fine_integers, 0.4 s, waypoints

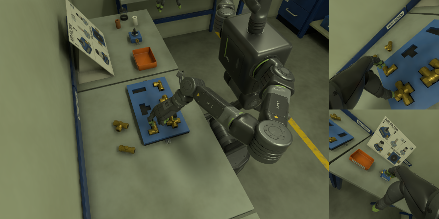R 254 -460 224, 0 0 -100, 100 0 0, 96, tips 15 -12 123, 21 106 124, 4 106 125, -13 107 122, -28 104 102. L 473 164 82, 1 0 -100, -100 7 -1, 82, tips 15 2 125, 24 -95 126, 6 -95 125, -10 -41 63, -22 -40 56. Camera 610 658 835, -17 -58 -80, -96 28 -1
25372,-46029,22377,-22209,-22205,-1,9600,1496,-1197,12309,2110,10566,12423,396,10619,12530,-1253,10669,12162,-2815,10436,10222,47344,16363,8204,-21432,22899,-40,8218,1477,225,12458,2369,-9496,12568,602,-9489,12520,-1042,-4056,6301,-2154,-3978,5620

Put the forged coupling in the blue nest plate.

25370,-46020,22459,-22233,-22175,29,9600,1493,-1193,12310,2113,10562,12425,394,10616,12531,-1256,10666,12164,-2816,10434,10224,58452,19703,8177,-18112,25602,-2,8275,1484,238,12453,2366,-9521,12564,599,-9517,12519,-1042,-4071,6489,-2178,-4006,5772
